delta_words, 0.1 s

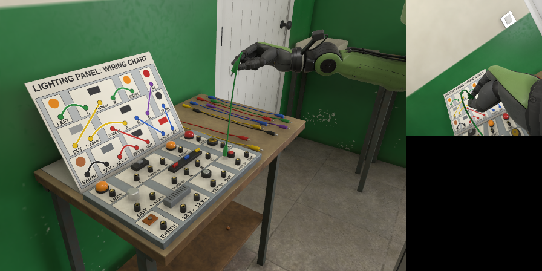R 94 217 804, -87 28 -41, -48 -23 85, 1, tips 16 36 124, 16 57 126, 7 45 63, -10 43 56. Camera 1332, 0 47 88, 100 -1 0

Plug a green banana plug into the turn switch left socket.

R right 0 tipaway 0 close 1t502515495i503485494m500500500r500500500
